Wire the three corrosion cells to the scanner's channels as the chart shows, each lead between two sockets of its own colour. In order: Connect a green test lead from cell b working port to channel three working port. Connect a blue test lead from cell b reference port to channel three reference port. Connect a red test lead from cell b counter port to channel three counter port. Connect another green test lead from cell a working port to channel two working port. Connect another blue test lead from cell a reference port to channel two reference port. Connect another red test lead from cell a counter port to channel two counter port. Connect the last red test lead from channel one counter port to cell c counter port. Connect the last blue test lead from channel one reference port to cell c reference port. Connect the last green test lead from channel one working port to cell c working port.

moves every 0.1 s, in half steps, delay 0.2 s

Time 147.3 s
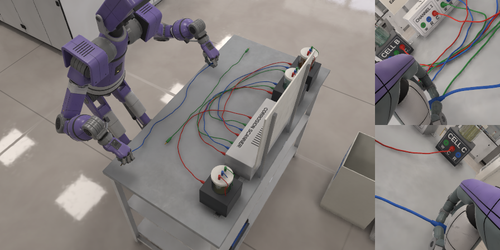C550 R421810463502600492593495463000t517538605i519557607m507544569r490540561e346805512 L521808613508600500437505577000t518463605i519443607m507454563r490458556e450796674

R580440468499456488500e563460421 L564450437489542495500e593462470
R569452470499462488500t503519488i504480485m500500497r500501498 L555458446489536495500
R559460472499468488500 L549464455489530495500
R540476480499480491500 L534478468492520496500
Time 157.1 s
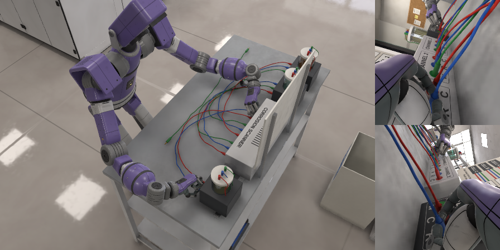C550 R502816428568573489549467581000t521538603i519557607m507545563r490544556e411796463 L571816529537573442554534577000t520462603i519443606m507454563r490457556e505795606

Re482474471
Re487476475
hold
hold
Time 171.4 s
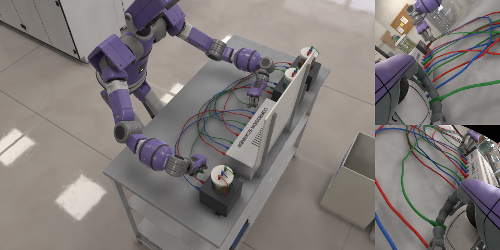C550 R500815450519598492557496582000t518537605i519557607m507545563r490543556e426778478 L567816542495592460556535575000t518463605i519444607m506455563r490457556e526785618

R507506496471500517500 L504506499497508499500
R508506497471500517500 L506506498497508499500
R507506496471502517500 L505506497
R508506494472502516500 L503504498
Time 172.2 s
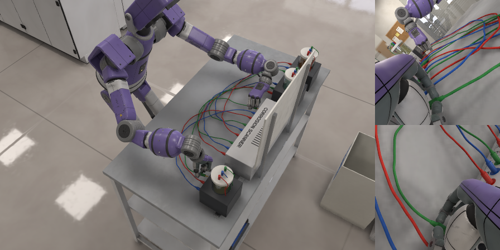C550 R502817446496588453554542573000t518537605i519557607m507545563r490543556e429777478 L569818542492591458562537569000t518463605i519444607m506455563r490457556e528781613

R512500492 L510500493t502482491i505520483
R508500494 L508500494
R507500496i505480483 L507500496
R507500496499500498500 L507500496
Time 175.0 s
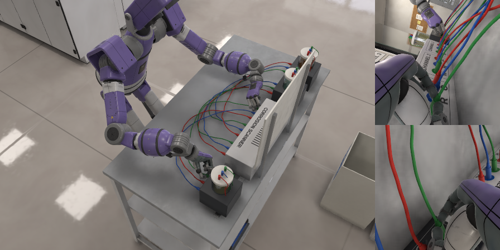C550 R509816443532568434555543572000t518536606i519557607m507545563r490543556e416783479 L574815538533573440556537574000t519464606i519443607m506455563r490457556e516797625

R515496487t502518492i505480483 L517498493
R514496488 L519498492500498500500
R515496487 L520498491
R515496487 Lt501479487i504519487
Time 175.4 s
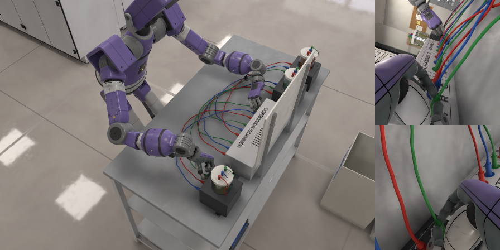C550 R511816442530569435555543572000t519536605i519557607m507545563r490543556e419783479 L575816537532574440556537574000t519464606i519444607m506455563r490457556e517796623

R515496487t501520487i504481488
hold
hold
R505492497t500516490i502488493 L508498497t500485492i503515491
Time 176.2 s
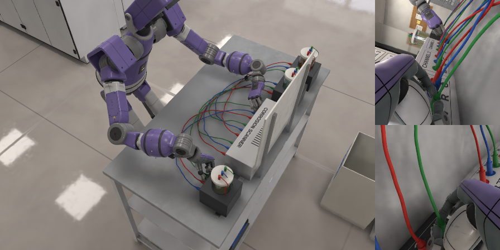C550 R511816442531568434555544571000t520537606i520554606m507545563r490544556e418783479 L575816537532573440556537575000t521464605i518443608m506455563r490457556e517796624

R488470508503502501500t500498500i500500498 L485468510t500502501i500498500
R479460512509504499500t499495500i499503498m500499502r500499501 L475454517502498503500t500504501i500496500
R471454515515508497500t499496500i499505500m500499505r500498505 L465448523507494507500i500496500m500500502r500501501
R462454526524512496500t498498500i499506502m500500506 L453450541511490509500t498502500i499496500m500501506r500502505
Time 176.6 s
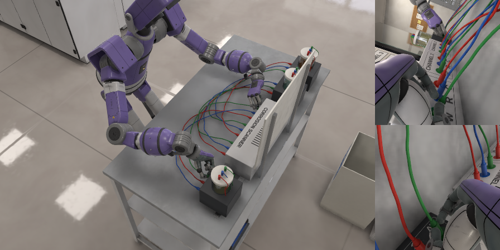C550 R510813443531569434556543571003t520533607i519558606m507545563r490544556e417782479 L574812538532573440555537575003t521467605i519441607m506455563r490457556e517797626

R449454535531514496500m500500506r500499505 L442456561515488512500m500500506r500503507
R434464545537516494500t499500499m500500505r500499505 L438470583516486513500t497501500m500500506r500502506
R421478551539518493500m500499505r500499505 L442484597516486513500m500500505r500501505
R414490555540520492500 L447496608517486515500m500500502
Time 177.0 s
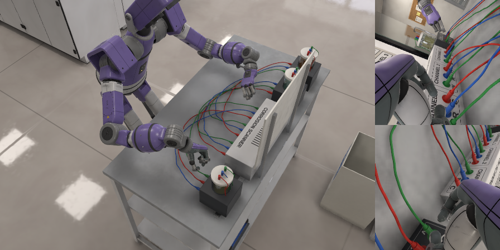C550 R502803449528578444563530572009t518530607i518564607m507544569r490541561e410780477 L564802547531580449548534581008t519470606i518436607m506456568r490459561e515797638

R413496556540520492500 L453502609517486515500m500500502
R418502553540518495500 L460504609517486515500m500500502
R426504548537516494500e417504534 L471504604517486515500
R438506540533514495500e432512539 L485504592515488512500
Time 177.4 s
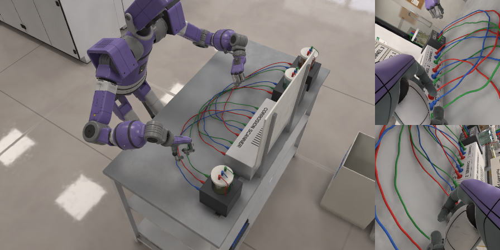C550 R484800461527589463573506568009t518530606i518564607m507543574r490540566e390779479 L553800570529588462535527590010t518471606i518435607m506456572r490460566e507794659

R446506531527512497500e446516539 L499504578512490511500m500500501
R454504521521510498500 L511502563511492509500
R465502512516508499500 L515500543507496507500
R482502505 L511500524504498502500
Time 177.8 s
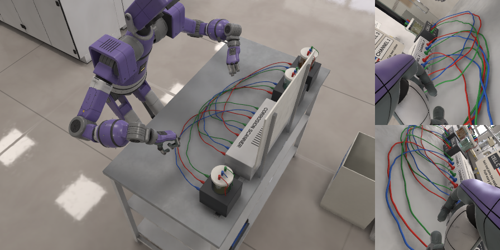C550 R470801470528594482580487559009t518530606i518564607m507543574r490540566e375781487 L548801590524594474524520595009t517471606i518435607m506457574r490460566e499789673

R494502502
hold
hold
hold
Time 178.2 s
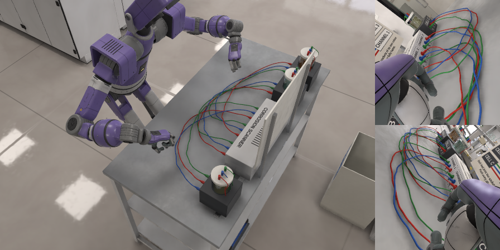C550 R466801472528595488582483555009t518530606i518564607m507543574r490540566e371783491 L550801596522595478522518596009t517471606i518435607m506457574r490460566e499787675

hold
hold
hold
hold
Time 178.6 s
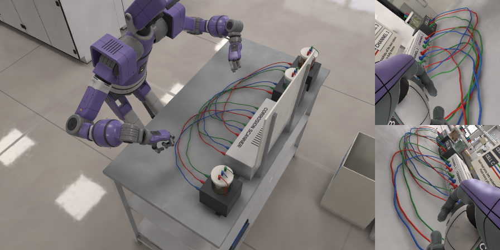C550 R465801472528595488582483555009t518530606i518564607m507543574r490540566e371783490 L550801596522595478522517596009t517471606i518435607m506457574r490460566e499787675

hold
hold
hold
hold
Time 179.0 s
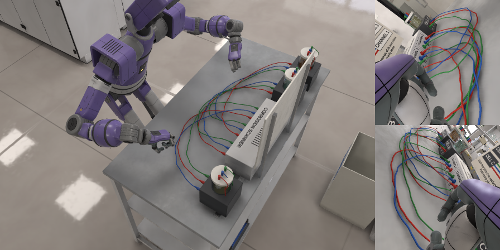C550 R465801472528595488582483555009t518530606i518564607m507543574r490540566e371783490 L550801596522595478522517596009t517471606i518435607m506457574r490460566e499787675

done
